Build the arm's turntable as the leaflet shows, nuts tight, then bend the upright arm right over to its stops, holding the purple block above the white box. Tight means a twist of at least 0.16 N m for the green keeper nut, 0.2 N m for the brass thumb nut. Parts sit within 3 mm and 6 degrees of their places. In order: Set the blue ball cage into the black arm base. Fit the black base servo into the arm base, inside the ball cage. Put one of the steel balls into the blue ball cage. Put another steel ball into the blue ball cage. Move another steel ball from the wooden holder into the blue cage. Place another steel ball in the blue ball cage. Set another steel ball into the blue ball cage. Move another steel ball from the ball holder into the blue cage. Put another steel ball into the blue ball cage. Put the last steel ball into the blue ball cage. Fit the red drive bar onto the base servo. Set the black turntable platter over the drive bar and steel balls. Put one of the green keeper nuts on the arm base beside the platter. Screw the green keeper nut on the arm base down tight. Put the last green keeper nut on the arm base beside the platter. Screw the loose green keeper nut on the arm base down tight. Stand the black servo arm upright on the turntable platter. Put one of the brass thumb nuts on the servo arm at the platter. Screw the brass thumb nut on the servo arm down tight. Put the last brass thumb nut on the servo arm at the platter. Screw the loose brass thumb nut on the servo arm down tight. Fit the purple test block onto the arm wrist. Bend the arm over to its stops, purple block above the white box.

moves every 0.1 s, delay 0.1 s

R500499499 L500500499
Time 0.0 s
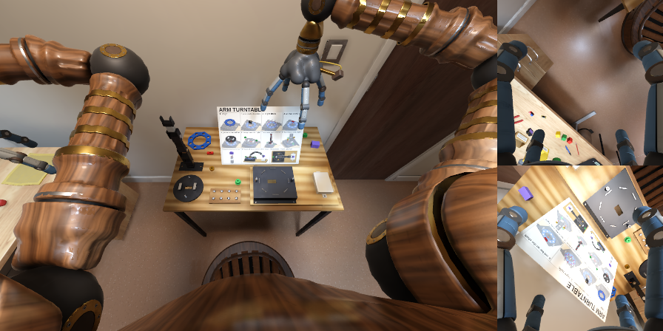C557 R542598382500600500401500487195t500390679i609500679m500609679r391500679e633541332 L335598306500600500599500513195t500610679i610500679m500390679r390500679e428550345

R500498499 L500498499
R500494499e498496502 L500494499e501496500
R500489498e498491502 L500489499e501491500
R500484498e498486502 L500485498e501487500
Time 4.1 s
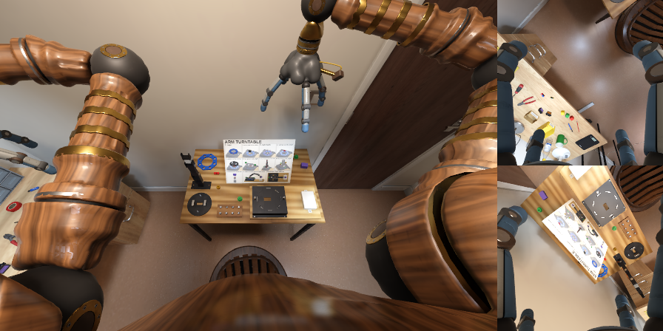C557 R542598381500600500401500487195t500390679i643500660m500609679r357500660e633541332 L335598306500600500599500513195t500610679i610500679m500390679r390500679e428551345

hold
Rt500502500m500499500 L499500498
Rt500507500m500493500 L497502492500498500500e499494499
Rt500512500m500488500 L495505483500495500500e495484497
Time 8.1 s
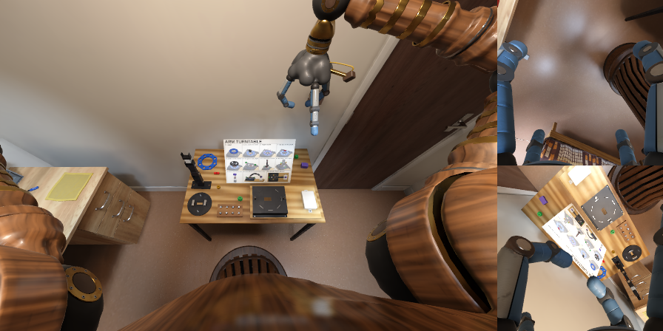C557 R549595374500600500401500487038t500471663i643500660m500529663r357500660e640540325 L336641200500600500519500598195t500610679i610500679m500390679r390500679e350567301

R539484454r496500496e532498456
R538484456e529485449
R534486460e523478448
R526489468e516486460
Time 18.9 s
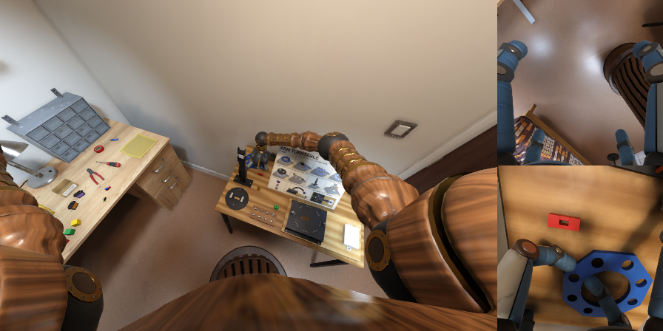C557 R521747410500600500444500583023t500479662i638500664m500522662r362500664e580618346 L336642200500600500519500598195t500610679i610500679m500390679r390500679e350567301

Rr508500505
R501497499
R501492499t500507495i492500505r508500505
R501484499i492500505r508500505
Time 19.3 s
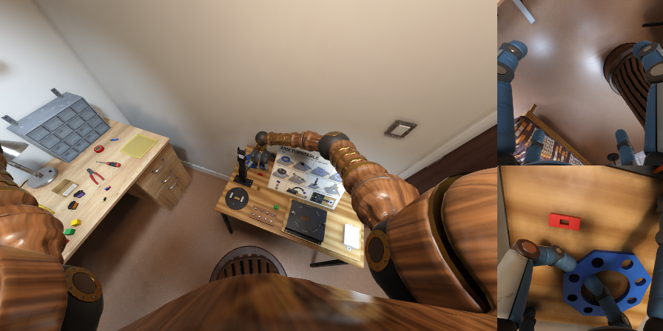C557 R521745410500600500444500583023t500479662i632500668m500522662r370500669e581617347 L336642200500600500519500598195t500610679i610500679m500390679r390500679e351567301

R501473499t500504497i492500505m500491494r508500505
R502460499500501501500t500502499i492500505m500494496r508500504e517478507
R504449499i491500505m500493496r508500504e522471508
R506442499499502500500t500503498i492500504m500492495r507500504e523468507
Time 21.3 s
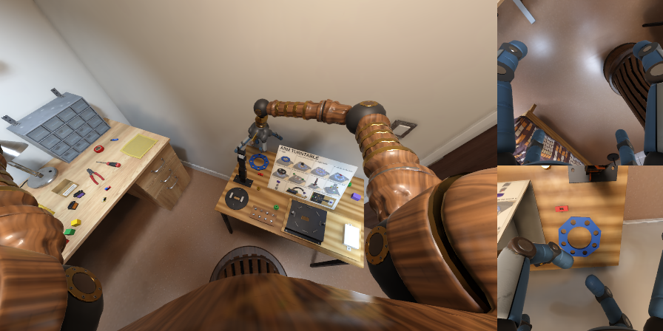C557 R515696414500600500470500596035t500472663i646500658m500527663r354500657e595591353 L336642200500600500519500598195t500610679i610500679m500390679r390500679e350567301

R458478511501529500500e460495511
R465478504501531501500e470494508
R477480496501532501500
R490483487500531500500
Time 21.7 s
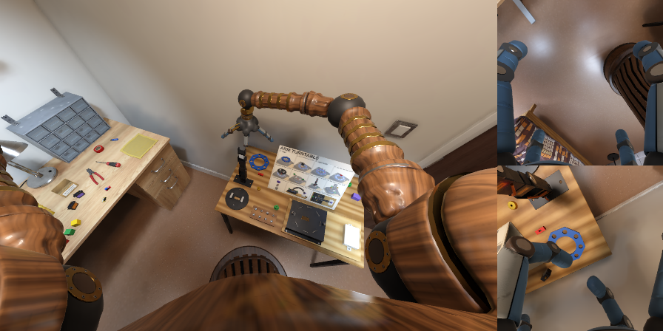C557 R497686417500600500522500598037t500472663i646500658m500529663r354500657e580587358 L336642200500600500519500598195t500610679i610500679m500390679r390500679e351567301

R500486480500530500500
R508490477500529501500e517498497
R512499477500528501500e518501496
R513510483500526500500e512510495
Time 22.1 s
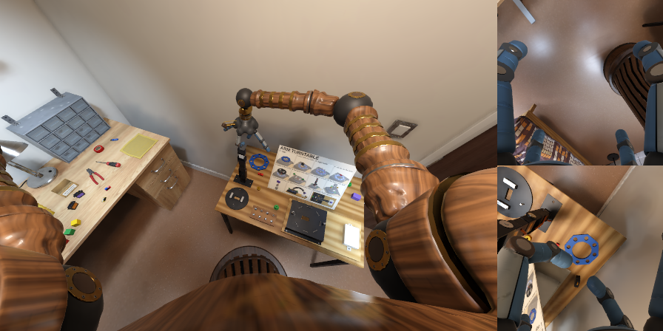C557 R499682408500600501562499578037t500472663i646500658m500529663r354500657e587586357 L336641200500600500519500598195t500610679i610500679m500390679r390500679e350567301

R512522490499523500500e506517494
R512535497499522500500e500522494
R512545503500520500500e495527494
R511552507500517500500e489531493
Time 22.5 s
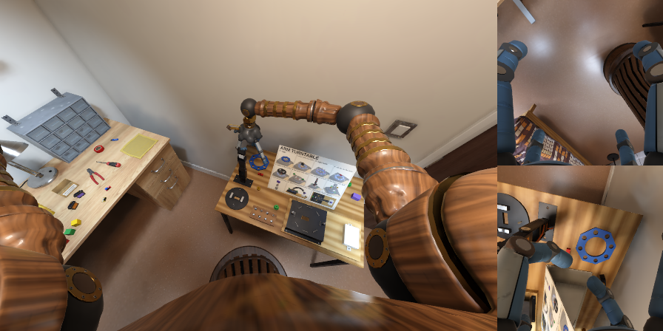C557 R503697407500600500585500553037t500472663i646500658m500529663r354500657e588595354 L336642200500600500519500598195t500610679i610500679m500390679r390500679e350567301

R510554510500514501500e484532493
R509555511501512501500e480532493
R508554510501510500500e477531492
R506551508501508500500e475528492
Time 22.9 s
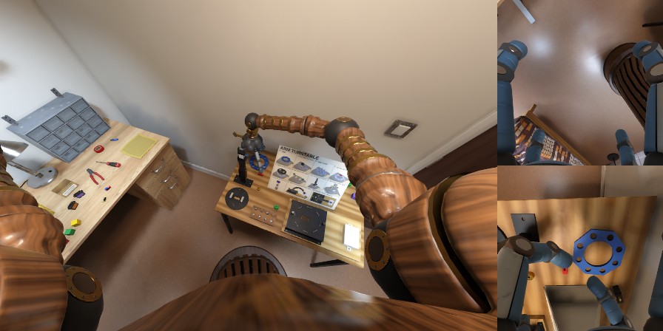C557 R507721412500600498594500535037t500472663i646500658m500529663r354500657e581609351 L336642200500600500519500598195t500610679i610500679m500390679r390500679e350567301

R504544505502506500500e477523493
R503532502502503500500
R502519500
R502507500
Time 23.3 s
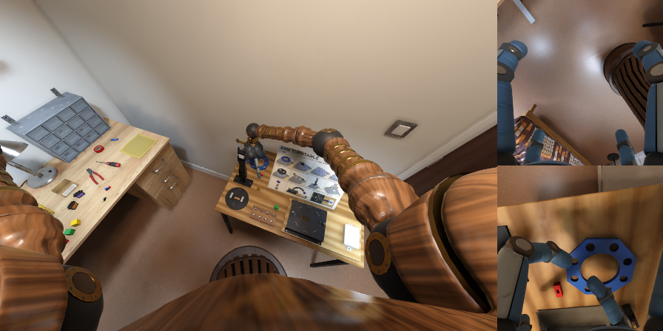C557 R508736413500600499596500529037t500472663i646500658m500529663r354500657e575616348 L336642200500600500519500598195t500610679i610500679m500390679r390500679e351567301

R501501499501500500500
hold
hold
R499509500
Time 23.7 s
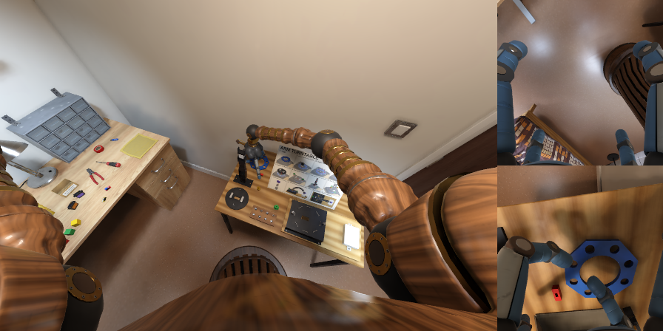C557 R508737413500600500596500529037t500472663i646500658m500529663r354500657e574617348 L336642200500600500519500598195t500610679i610500679m500390679r390500679e350567301

R497519500
R498522499
R500517499
R501509499
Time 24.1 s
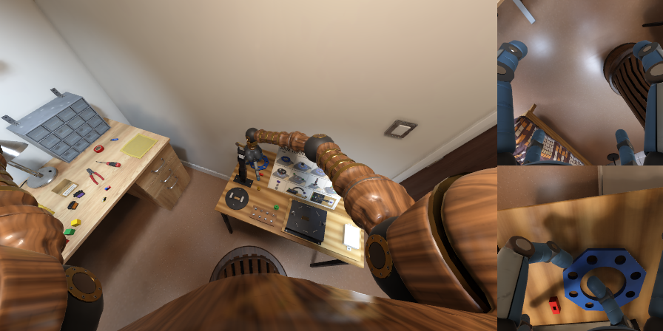C557 R507745414500600499596500529037t500472663i646500658m500529663r354500657e568621346 L336642200500600500519500598195t500610679i610500679m500390679r390500679e351567301

R501502499
hold
hold
hold
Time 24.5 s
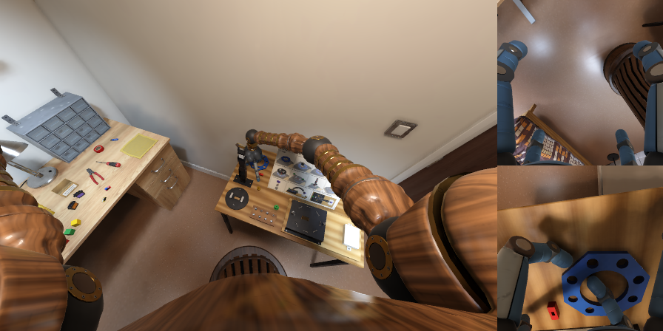C557 R507746414500600500596500529037t500472663i646500658m500529663r354500657e566622346 L336642200500600500519500598195t500610679i610500679m500390679r390500679e350567301

R501500499
R501501499
R501501499
R501501499
hold
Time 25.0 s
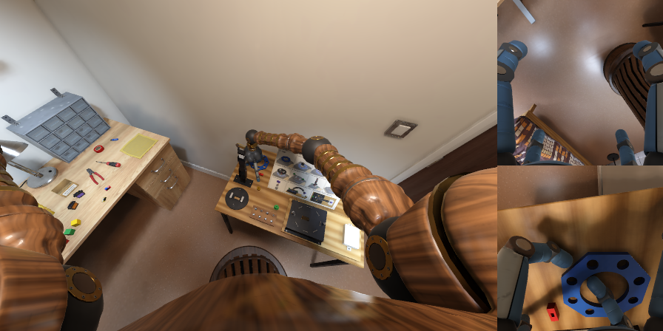C557 R507747414500600500596500529037t500472663i646500658m500529663r354500657e566623345 L336642200500600500519500598195t500610679i610500679m500390679r390500679e351567301

Rt500499500
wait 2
Rt500504501m500496501
hold
Rt500504500m500496500
Rt500505500m500495500
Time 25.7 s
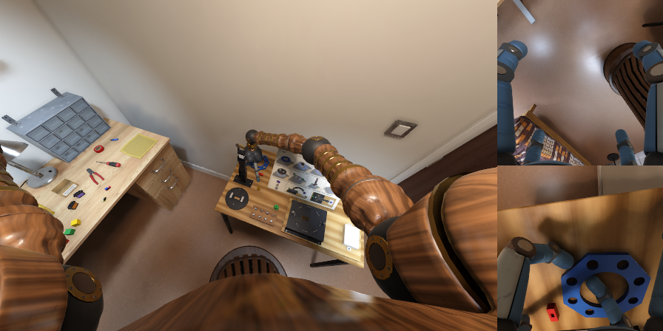C557 R507747414500600500596500529032t500475663i646500658m500526663r354500657e566623346 L336642200500600500519500598195t500610679i610500679m500390679r390500679e351567301

Rm500495500
Rt500504500m500495500
Rt500501499m500498498r501500501
Rt500504496i495500505m500493494r506500505
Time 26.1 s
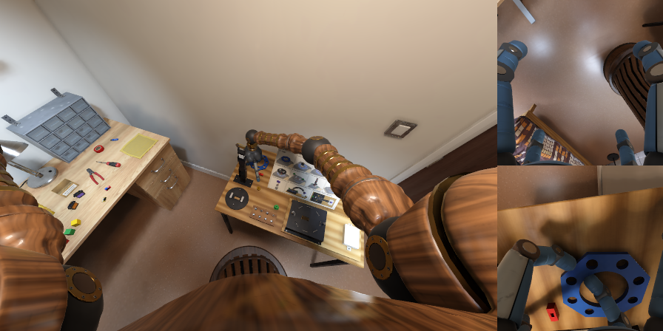C557 R507747414500600500596500529024t500479663i646500658m500522663r354500657e566623346 L336642200500600500519500598195t500610679i610500679m500390679r390500679e351567301

Rt500507494i492500506m500488491r508500506
Rt500508495i492500506m500488492r508500506
Ri492500506m500488493r508500506
Ri492500506r508500506
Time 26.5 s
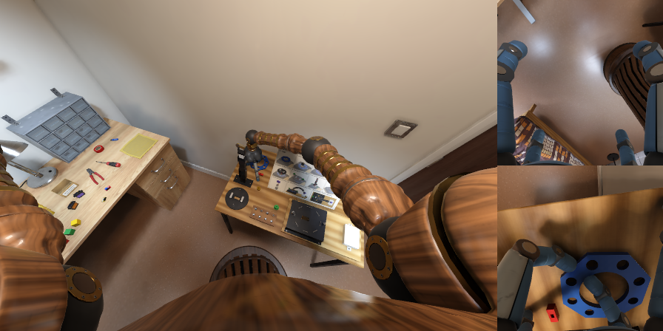C557 R507747414500600500596500529022t500480661i639500663m500521662r361500663e566623345 L336642200500600500519500598195t500610679i610500679m500390679r390500679e351567301

Ri492500506m500487492r508500506
Ri492500506r508500505
Ri492500505r508500505
R501497499
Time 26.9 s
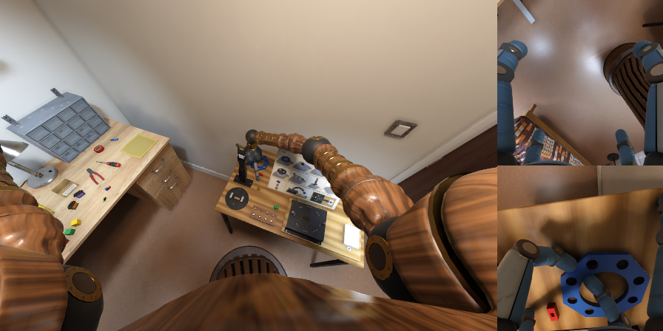C557 R507747414500600500596500529022t500480662i636500666m500521662r365500666e566623346 L336642200500600500519500598195t500610679i610500679m500390679r390500679e351567301

R501492498i492500505r508500505
R501484498500499500500i492500505r508500505
R499474498500498501500i492500505r508500505
R496462497500496501500i492500505r508500504e515481509
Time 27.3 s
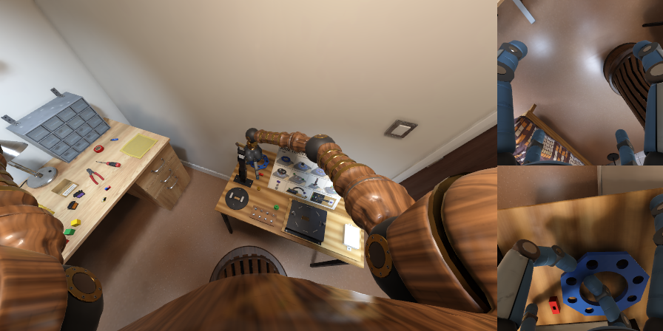C557 R507740413500600500595500530022t500480662i626500672m500521662r374500672e572620346 L336641200500600500519500598195t500610679i610500679m500390679r390500679e351567301

R493451496500492500500i491500504r508500504e515475512
R491444495500490500500i493500503r507500504e515472512
R489441494499489500500e511471512
R490440493499489500500i498500501r503500502e510470511
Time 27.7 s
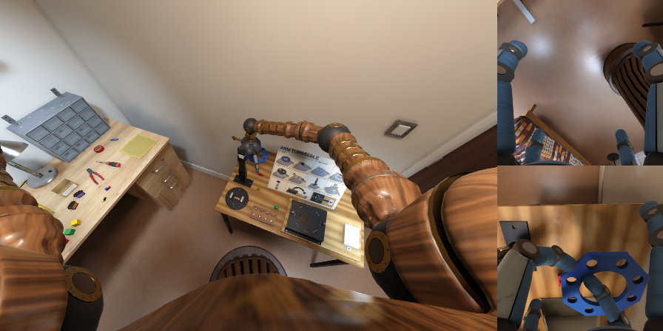C557 R503717412499600501590500543022t500480662i617500676m500521662r383500676e580608351 L336642200500600500519500598195t500610679i610500679m500390679r390500679e350567301

R493441491499489500500e510470510
R499442490499489500500e513470508
R507443487499490500500e518472505
R517447483499492499500e525473501
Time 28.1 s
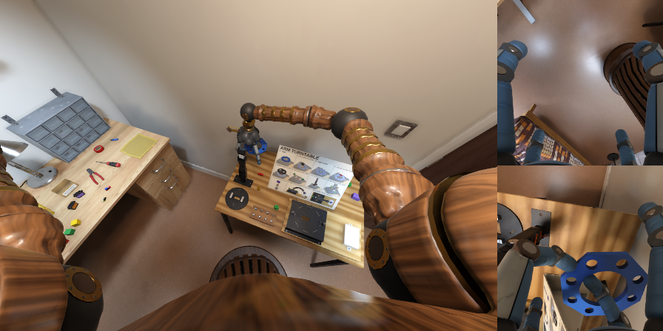C557 R502692407499600501582500557022t500480662i616500677m500521662r384500677e590595354 L336642200500600500519500598195t500610679i610500679m500390679r390500679e351567301

R528453480499495499500e533475496
R537461478498497500500e540480490
R544468476e544483485
R546475472499502500500e545486481
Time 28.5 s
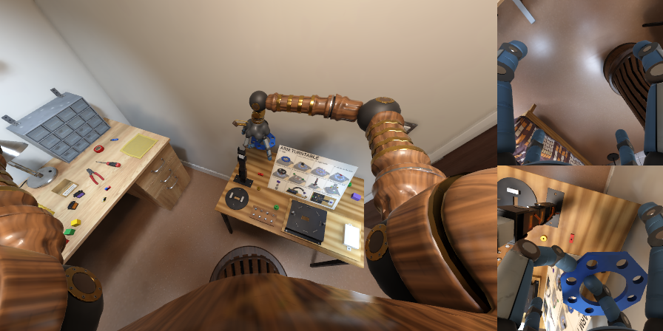C557 R514677399499600501579500562022t500480662i616500677m500521662r384500677e603587351 L336642200500600500519500598195t500610679i610500679m500390679r390500679e350567301

R544480466499504500500e543490478
R539487460498507499500e540495476
R532495455498509499500e535499476
R525503451499511500500e530504476
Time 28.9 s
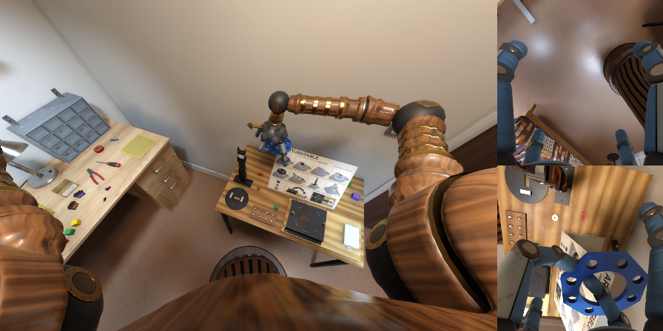C557 R531669384500600501583500555022t500480662i616500677m500521662r384500677e623582341 L336642200500600500519500598195t500610679i610500679m500390679r390500679e350567301

R519509448499514500500e525509477
R514514448498514500500e519514479
R511518451499513500500e515518480
R509520461499511499500e510518484
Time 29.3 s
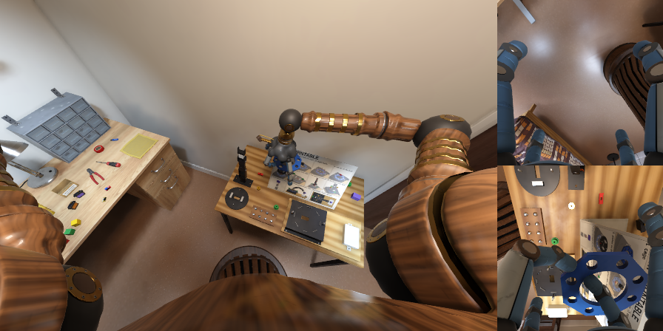C557 R539675360499600501593500536022t500480662i616500677m500521662r384500677e638588328 L335641200500600500519500598195t500610679i610500679m500390679r390500679e350567302

R506520475499507499500e505515490
R503514488499503500500
R501506495
hold
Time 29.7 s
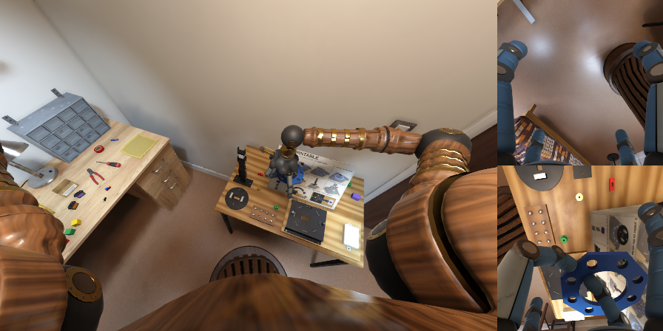C557 R540682353499600500596500529022t500480662i616500677m500521662r384500677e639592324 L335642201500600500519500598195t500610679i610500679m500390679r390500679e350567302

hold
hold
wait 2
R502500499
hold
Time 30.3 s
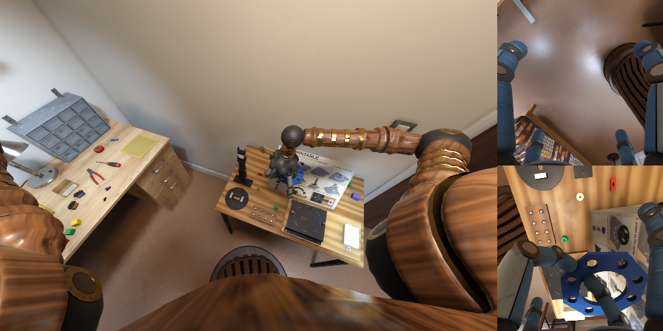C557 R540681353500600500596501530022t500480662i616500677m500521662r384500677e639592324 L335642200500600500519500598195t500610679i610500679m500390679r390500679e350567302

hold
hold
B500500497
B500501487
B499502473
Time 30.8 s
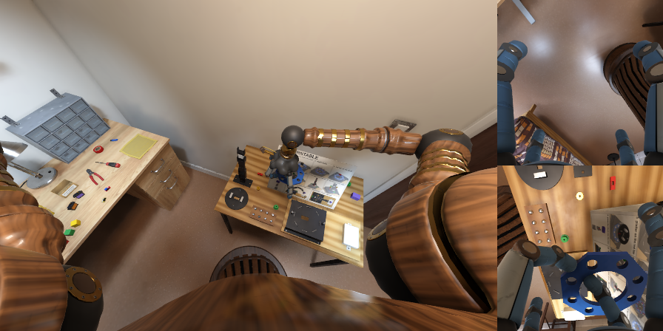C557 R541682353500600500596500530022t500480662i616500677m500521662r384500677e640592324 L336642200500600501519499598195t500610679i610500679m500390679r390500679e350567302

B499503460
B499503449
B499504439
B499504432
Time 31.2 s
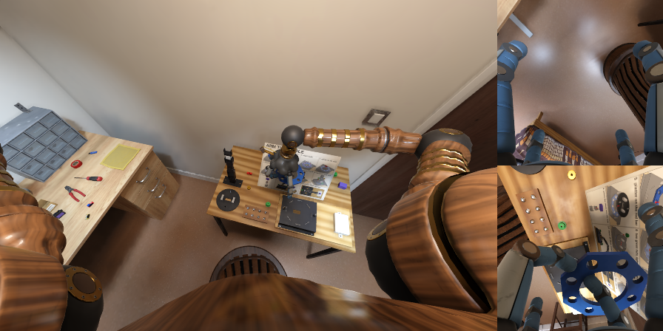C557 R541682353500600500596500530022t500480662i616500677m500521662r384500677e637592328 L336642201500600501519499598195t500610679i610500679m500390679r390500679e349567298

B499505428
B499505427
B498505429
B498504434
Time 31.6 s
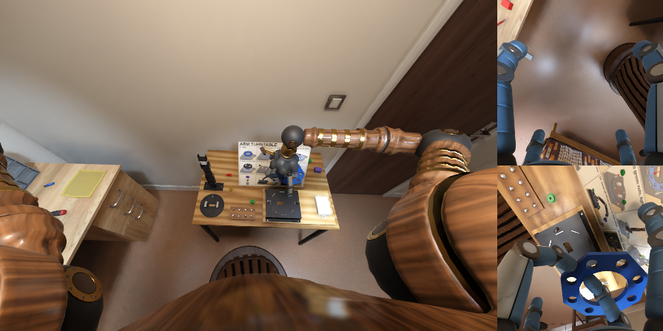C557 R541682353499600500596501529022t500480662i616500677m500521662r384500677e640592324 L335642200500600500519500598195t500610679i610500679m500390679r390500679e350567301

B499504442
B499503452
B499502464
B500501478
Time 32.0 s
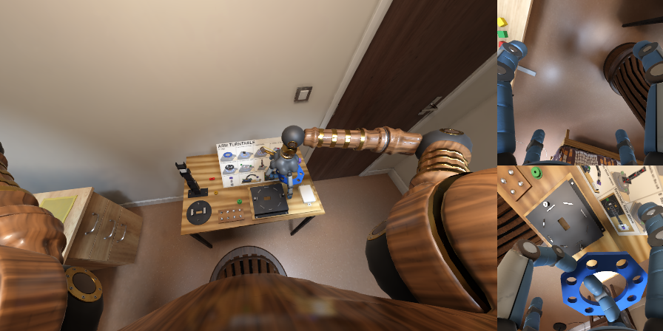C557 R541682353499600500596501530022t500480662i616500677m500521662r384500677e638592326 L335642200500600500519500598195t500610679i610500679m500390679r390500679e349567300

B500501491
R500499499500500499500
R500499499
hold
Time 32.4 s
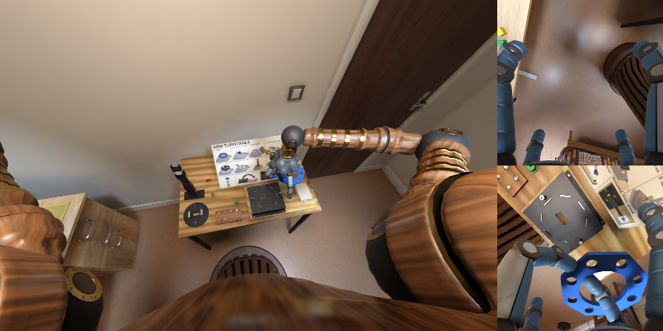C557 R541682353500600500596500530022t500480662i616500677m500521662r384500677e639592324 L336642200500600500519500598195t500610679i610500679m500390679r390500679e350567302

hold
hold
R497506495500496500500
R492514491500492500500
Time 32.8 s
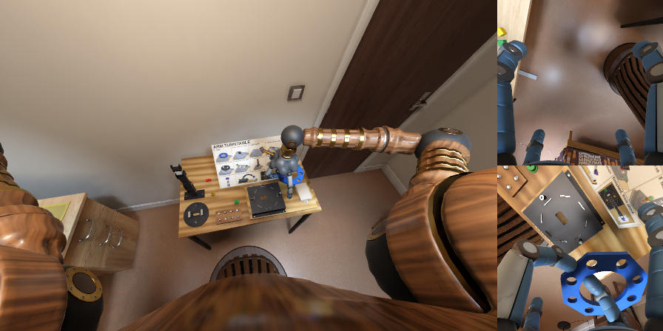C557 R540683352500600500595500532022t500480662i616500677m500521662r384500677e638593325 L335642200500600500519500598195t500610679i610500679m500390679r390500679e350567302

R486524486500487500500
R482532482501482500500e483514511
R478538479501479500500e478516514
R477541477500478500500e475518515
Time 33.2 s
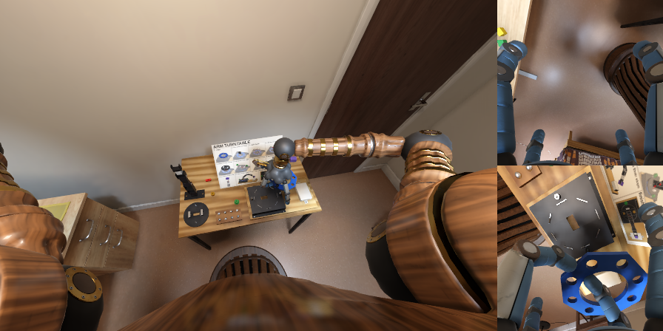C557 R532696346500600500584500555022t500480662i616500677m500521662r384500677e631599329 L335642201500600500519500598195t500610679i610500679m500390679r390500679e350567302

R477543476500478500500e473520514
R478543478500478501500e472520512
R481542481500481501500e474520509
R486539485501486501500e478519505
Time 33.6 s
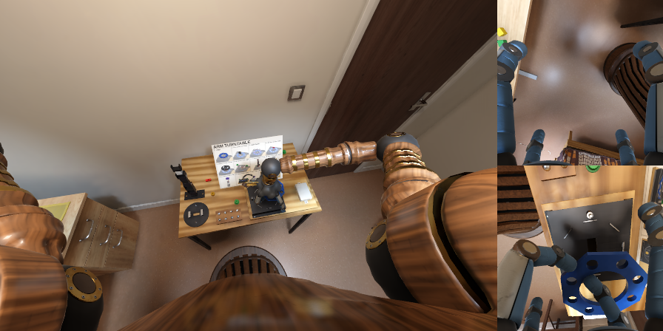C557 R523714337501600499564500577022t500480662i616500677m500521662r384500677e622606334 L336642200500600500519500598195t500610679i610500679m500390679r390500679e350567302

R493531491501493501500t500507496m500487490e486516501
R498522497
R500511499500499501500
hold
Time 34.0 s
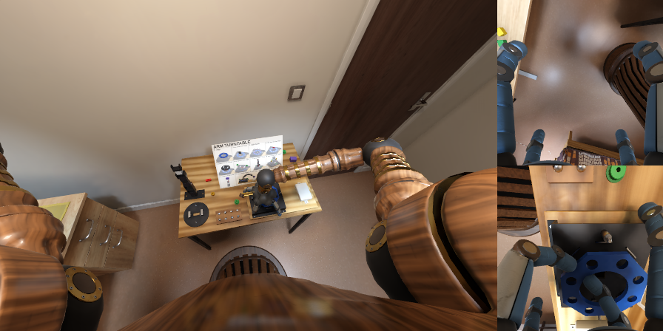C557 R520726334500600500557500582022t500480662i616500677m500521662r384500677e615613335 L336642200500600500519500598195t500610679i610500679m500390679r390500679e350567302

R502499499500500500500
hold
R501500499
R500501499503500498500
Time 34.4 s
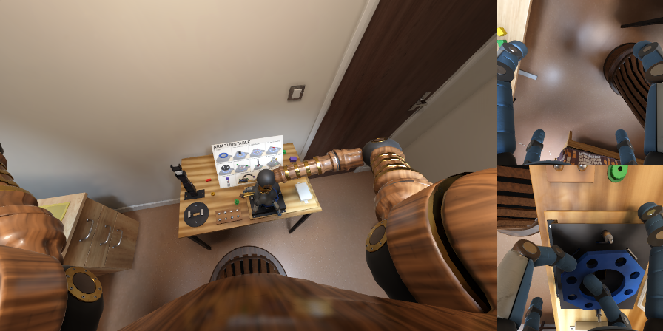C557 R520726334500600500556500583022t500479662i616500677m500521662r384500677e615613335 L336642200500600500519500598195t500610679i610500679m500390679r390500679e350567302

R500504499506501496500
R499507499508501496500
R499509499508500496500
R500511499505500497500
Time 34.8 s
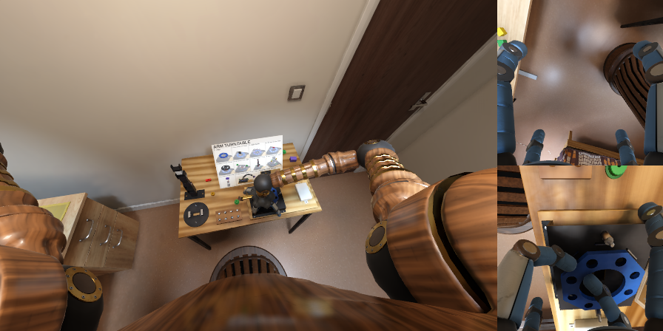C557 R520729335506599510557489582022t500479662i616500677m500521662r384500677e610617335 L336642200500600500519500598195t500610679i610500679m500390679r390500679e350567302

R500511498502500498500e490506502
R501507499
hold
hold
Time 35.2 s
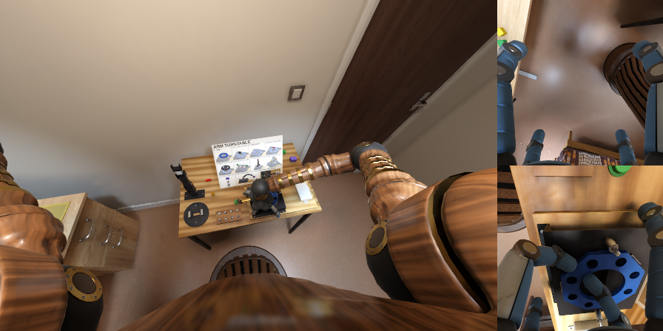C557 R519732335508599511556486581022t500479662i616500677m500521662r384500677e608619336 L336642201500600500519500598195t500610679i610500679m500390679r390500679e351567302

R501499499
hold
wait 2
Rt500504497m500492495
R501500500t500501499m500499499
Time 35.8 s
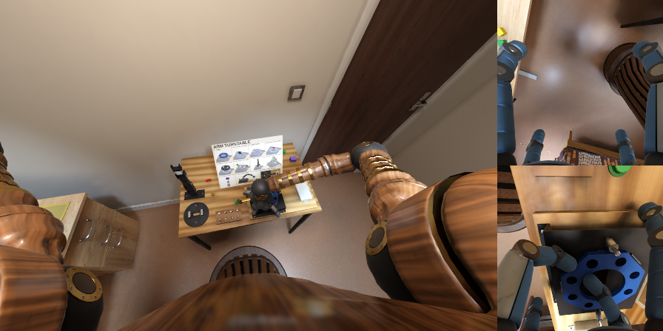C557 R519732334508599511556486581022t500479662i616500677m500521662r384500677e608619336 L336642200500600500519500598195t500610679i610500679m500390679r390500679e350567302

Rt500499500m500501500
Rt500498500m500502500
Rt500497500m500502500
Rt500496500m500503500
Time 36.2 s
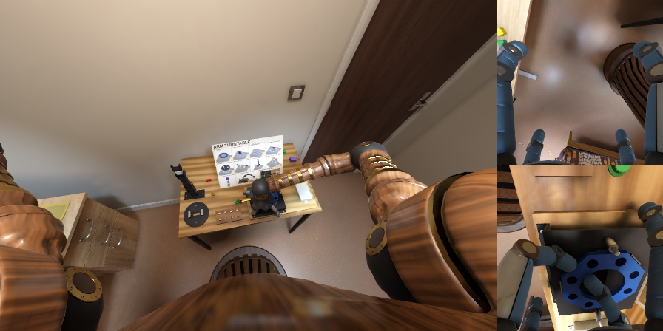C557 R519732335508599511556486581025t500478662i616500677m500522662r384500677e608619336 L336642201500600500519500598195t500610679i610500679m500390679r390500679e350567302

Rt500493501i510500495m500505500r490500495
Rt500493501i520500489r483500491
Rt500496501i520500488m500504501r481500489
Ri518500488r484500489
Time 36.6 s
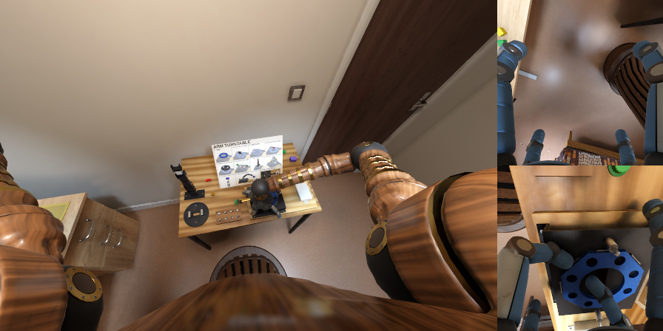C557 R519732335508599511556486582037t500471663i630500670m500527662r372500671e608619336 L336642201500600500519500598195t500610679i610500679m500390679r390500679e350567302

R501498499t500501500i512500491r488500490
R501493499r490500492
R502487500i503500497
R502480500
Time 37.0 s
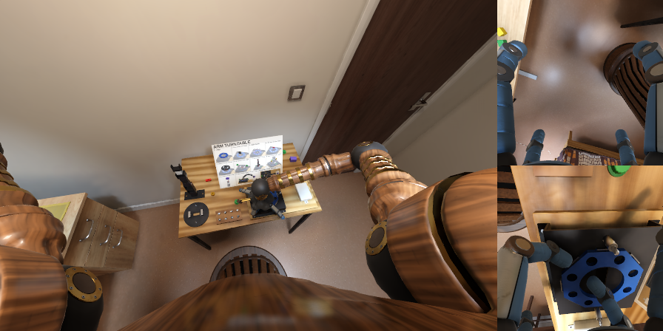C557 R519731334508599511556486582038t500471663i644500659m500529663r358500661e608618336 L336642200500600500519500598195t500610679i610500679m500390679r390500679e350567302

R501476499i502500498r499500499e504488505
R501478499i504500496e502488506
R501484499e501492504
Re500497502
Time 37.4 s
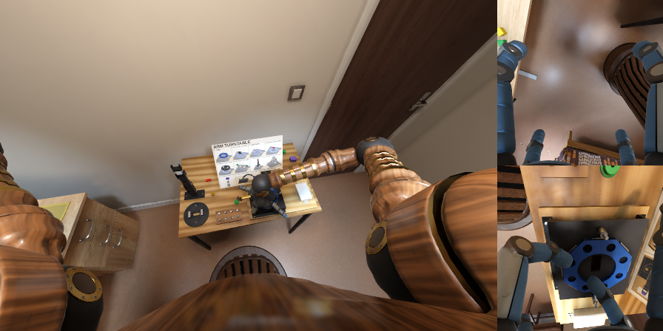C557 R520722335508599512556486582038t500471663i643500660m500529663r355500659e611614337 L336642201500600500519500598195t500610679i610500679m500390679r390500679e350567302

Ri503500497r498500498
R501500500
hold
Ri503500497r497500497 B500501502
